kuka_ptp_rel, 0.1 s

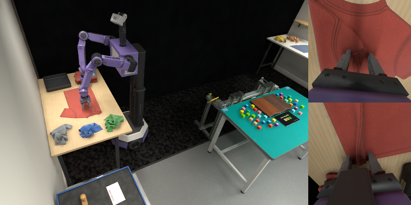R joints 111 17 20 108 -73 -29 -12, 414 -196 821, -1 0 -100, 100 -1 -1, 52. L joints 110 -15 2 88 16 -25 -78, 491 149 820, 0 0 -100, 100 0 0, 52. Torso joints 841. Base. Camera 688 1728 2219, -39 -65 -65, -89 46 8

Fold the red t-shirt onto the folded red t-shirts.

R: PTP_REL {A1 -0.58, A2 0.24, A3 0.76, A4 -1.39, A5 1.50, A6 -1.00, A7 -1.43}
L: PTP_REL {A1 -0.61, A2 0.27, A3 -0.27, A4 -1.77, A5 0.03, A6 -1.35, A7 0.42}
